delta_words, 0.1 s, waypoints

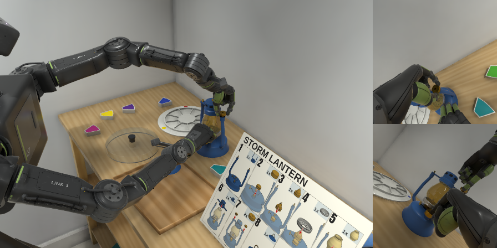R 53 802 1182, 39 72 58, 41 -70 59, 0, tips 21 44 81, 17 48 125, 6 44 74, -10 40 66, -22 38 60. L 111 682 1172, 0 100 0, -78 0 -63, 4, tips 7 -32 124, 24 -59 125, 7 -44 73, -10 -41 65, -22 -40 59. Base. Camera 870, -1 53 85, 100 2 0

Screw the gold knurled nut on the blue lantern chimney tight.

R down 17 near 1 tipnear 1 cw 1 tipleft 1t500500500i503483493m500500500r500499500l500501500 L right 2 down 1 away 1 cw 1 close 3t502485497i499511496m500500499r500500500l500500499 B500500500
